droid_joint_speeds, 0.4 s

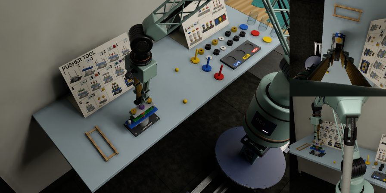R joints 34 30 101 0 49 146, 652 -420 205, 0 0 -100, 0 -100 0, 23. Torso joints 105. Base. Camera 1187 209 1197, -42 -48 -77, -75 66 0

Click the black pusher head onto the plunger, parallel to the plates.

[0.00, 0.03, 0.02, 0.00, -0.05, 0.00, 1.00, 0.000, 0.000, 0.000, 0.000]
